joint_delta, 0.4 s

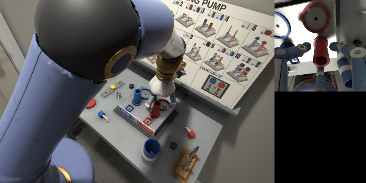R joints -136 -29 -142 102 -22 57 138, 493 -119 105, -2 -1 -100, -72 -70 2, 44, tips 0 -29 146, 26 15 147, -27 16 147. Torso joints 530. Base. Camera 105 -231 589, 61 32 -73, 54 -84 8

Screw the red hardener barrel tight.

R590468616515429505434499t500500500i500500500m500500500
